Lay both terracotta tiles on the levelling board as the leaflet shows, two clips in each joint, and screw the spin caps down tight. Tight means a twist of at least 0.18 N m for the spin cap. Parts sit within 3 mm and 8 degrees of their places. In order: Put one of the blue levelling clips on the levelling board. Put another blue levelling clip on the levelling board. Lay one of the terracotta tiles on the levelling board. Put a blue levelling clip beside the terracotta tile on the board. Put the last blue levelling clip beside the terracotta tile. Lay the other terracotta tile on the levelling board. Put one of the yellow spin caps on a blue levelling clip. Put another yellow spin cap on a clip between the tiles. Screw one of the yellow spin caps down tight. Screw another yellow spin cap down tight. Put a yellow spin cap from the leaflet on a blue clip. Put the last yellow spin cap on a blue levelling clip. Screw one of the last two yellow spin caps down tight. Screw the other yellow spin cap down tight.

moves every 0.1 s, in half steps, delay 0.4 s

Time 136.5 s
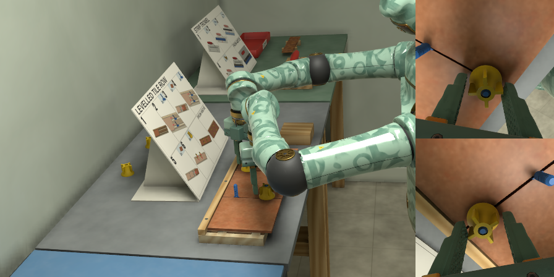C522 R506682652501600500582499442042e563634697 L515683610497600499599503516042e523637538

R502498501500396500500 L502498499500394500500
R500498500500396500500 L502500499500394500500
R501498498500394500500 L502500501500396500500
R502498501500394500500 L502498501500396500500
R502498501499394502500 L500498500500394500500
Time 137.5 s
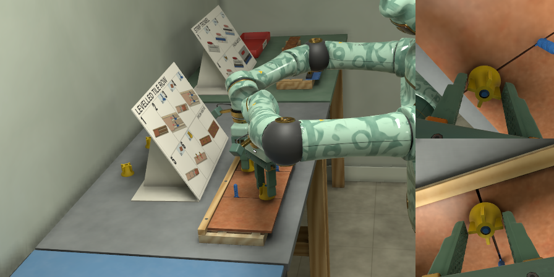C522 R506682652500600501522499598042e562624698 L515683610502600498447503585042e522620538

R500498500500394500500 L500498500500394500500
R502498501500394500500 L500498500500394500500
R502500501500394500500 L502498501500396500500
R500498500499394502500 L502498501500396500500
R502498501500396500500 L500498500500394500500
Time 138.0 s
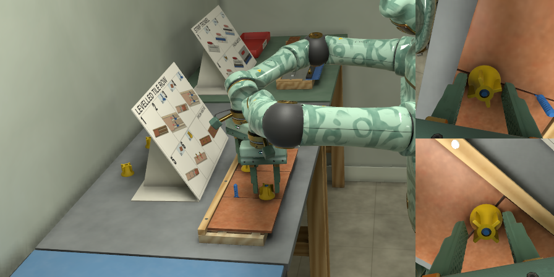C522 R506682652499600501431499573042e562620697 L515683610503600501400503503042e523612540

R502498499500402500500 L500498500500400500500
R501498498500438500500 L502498499500438500500
R501498498500476500500 L502498499500478500500
hold
R502500501500500500473 L500500500500500500473
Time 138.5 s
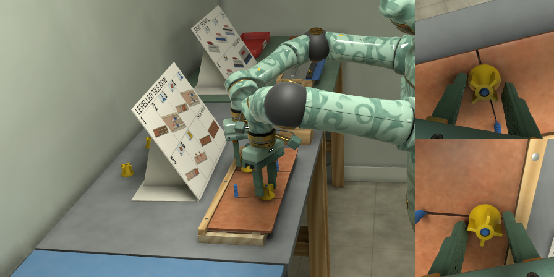C522 R506682652499600500401499484042e562616696 L514683610501600502441502419042e525603543

hold
hold
hold
R500500500500508500500e501508502 L500498500500508500500
R500500500500544500500e499512502 L500500500500544500500
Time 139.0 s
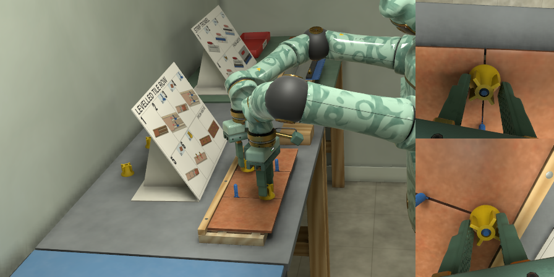C522 R506682652499600500406499465027e562615696 L515683609500600502458502409025e526601544

R500500500500584500500 L502500501500584500500
R500500500500604500500 L500500500502604501500
R500500500500606500500 L500500500502606501500e493530488
R500500500500606500500 L501500498500606500500
R502500501500606500500 L501500498499606502500
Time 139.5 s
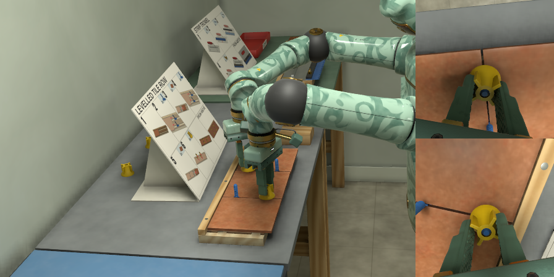C522 R506682652499600500401499487026e562617696 L515683609501600502439502421024e525602544

R502500499500606500500 L501500498499606502500
R502500499500608500500 L501500498500606500500
R502500499501606498500 L501500498500606500500
R502500499501606498500e501522502 L501500498499606502500
R504500499500606500500 L501500498499606502500
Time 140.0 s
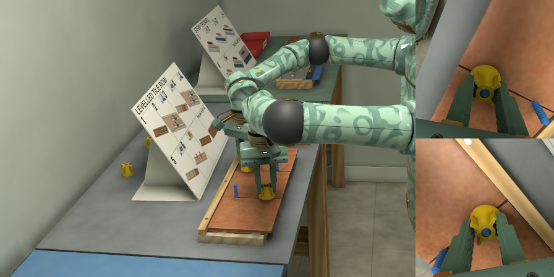C522 R506682652499600500434499575026e562620697 L515683610503600501400502508024e523611540

R504500499500606500500 L501500498499606502500
R505500497499606498500 L501500498499606502500
R505500497499606498500 L501500498499606502500
R505500497499606498500 L500500500500606500500
R504500495498606499500 L500500500500606500500
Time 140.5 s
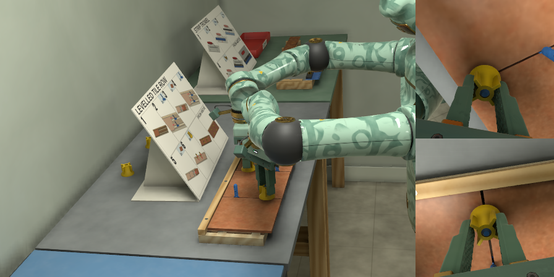C522 R505682652499600501526499596026e562624698 L515683610503600499451502587024e522620538

R504500495498606499500 L500500500499606502500
R504500495498606499500 L500500500499606502500
R504500495496606499500 L500500500502606501500
R502500494496606499500 L500500500502606501500
R502500494498606499500 L500500500502606501500
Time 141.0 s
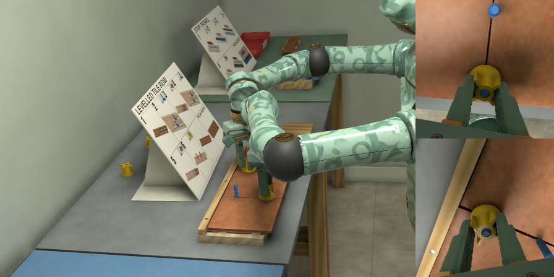C522 R506683653500600501595500531026e563628698 L515683610500600497546502589024e522629538

R502500494498606499500e502530494 L500500500500606500500
R500500494498606501500 L500500500500606500500
R499500496498598501500 L500500500502600501500
R499500496498562501500 L500500500502562501500
L500500500500522500500
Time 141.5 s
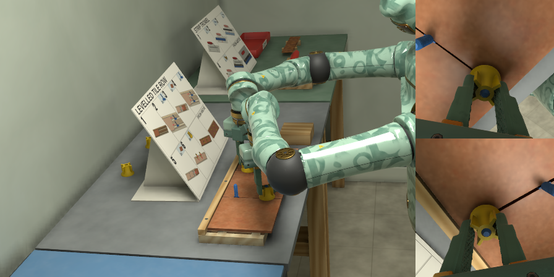C522 R506683653501600501578500438026e563633697 L516683610498600498599502511024e523637538

L500500500499504502500
hold
hold
R499500496498500499516 L500500500500500500518
hold
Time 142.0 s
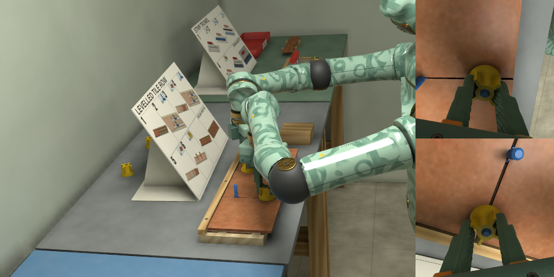C522 R506683653501600500532500405026e563638696 L515683610498600500589502455024e524642539

R499498496499498502500
hold
R500498500500492500500 L502498501502492501500
R500498500500456500500 L502498501502456501500
R501498498500416500500 L501498498500418500500
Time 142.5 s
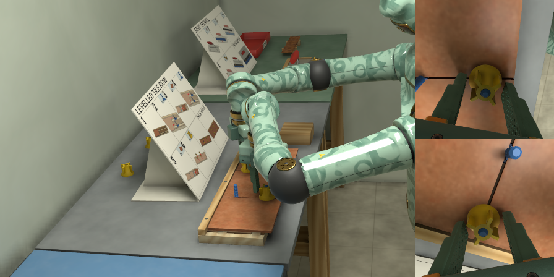C522 R506683652501600499531499405042e563638696 L515684609497600499589502455042e524642539

R502498501500398500500 L501498498500398500500
R502498501500396500500 L502498501500394500500
R502500501500394500500 L502498501500394500500
R502498501500394500500 L500498500500394500500
R502498501500396500500 L501498498500394500500
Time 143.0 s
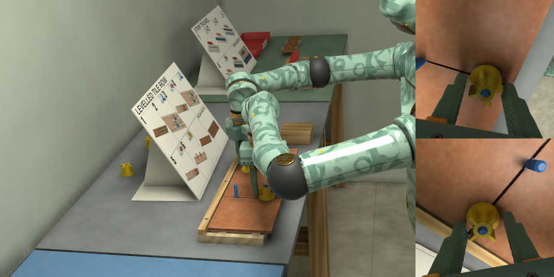C522 R506683652501600500560499420042e563636696 L515684610497600499599503484042e524640539

R501498498500394500500 L502498499500394500500
R501498498500394500500 L502498501500396500500
R500498500500394500500 L502500501500396500500
R502498501500396500500 L502500501500394500500
R502500501500396500500 L502498501500394500500
